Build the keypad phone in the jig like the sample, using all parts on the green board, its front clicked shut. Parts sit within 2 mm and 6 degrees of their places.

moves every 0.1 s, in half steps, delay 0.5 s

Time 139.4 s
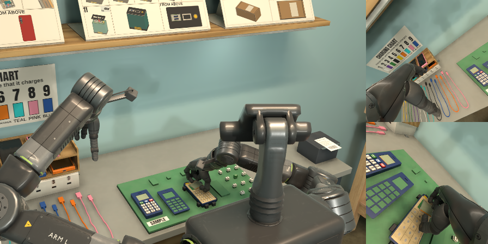C528 R523713531500600500433500574019t517523606i517570607m506544574r490540566l479539559e615686506 L444643476500600500549500413096t515512623i521394624m504394625r487393622l472396602e419635396

Rm500500497r500500497l500500497
Rm500500497r500500497
Ri501496499m500500497r500500497l501501498
R500498498500504500500m500500497l501501498
R498498498500510500500
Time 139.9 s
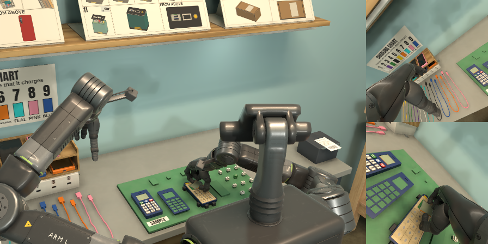C528 R523713531500600500433500574016t517525606i517567607m506544573r490540565l479539559e615686506 L444643476500600500549500413096t515512623i521394624m504394625r487393622l472396602e419635396

R497498496500516500500m500500498r500501498l500501499
R495498497500520500500
R495498497500522500500
R495498497502520500500
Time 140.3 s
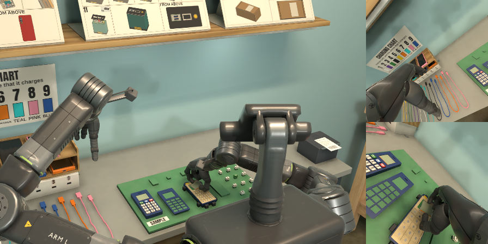C528 R523713531500600500433500574016t517525607i517568608m506544569r490540561l479539556e615686506 L444643475500600500549500413096t515512623i521394624m504394625r487393622l472396602e419635396

R497498496502516500500
hold
Rt500503499i500496499r499501500l500500499
hold
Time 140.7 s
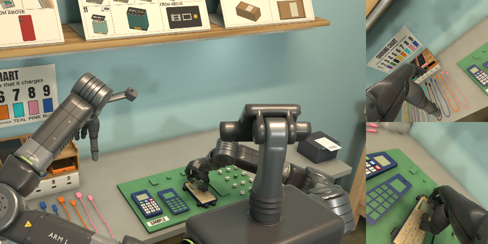C528 R522713531500600500441500581016t517525607i518568608m506544567r490541560l479541554e613687506 L444643476500600500549500413096t515512623i521394624m504394625r487393622l472396602e419635396

Ri500496498
hold
hold
R502496500493498505500
